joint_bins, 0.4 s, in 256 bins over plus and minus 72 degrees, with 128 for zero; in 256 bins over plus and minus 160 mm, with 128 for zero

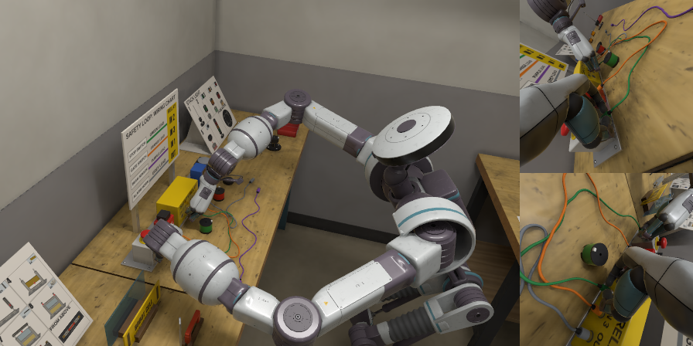R joints -37 140 67 99 76 -49 -23, 861 -146 845, 45 -43 -78, 26 90 -34, 1, tips 24 43 133, 27 71 135, 9 56 79. L joints 112 36 -69 74 108 -63 -81, 922 96 841, 39 -16 -91, 21 97 -9, 0, tips 26 -43 134, 27 -71 136, 9 -56 78. Torso joints 273. Base. Camera 638 1125 1838, -2 -85 -53, -100 -3 8

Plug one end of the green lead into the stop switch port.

132 122 128 144 119 122 149 0 128 128 128 128 128 128 128 128 128 128 128 128 128 128 128 128 0 128 128 127 128 128 128 128 128 128 128 128 128 128
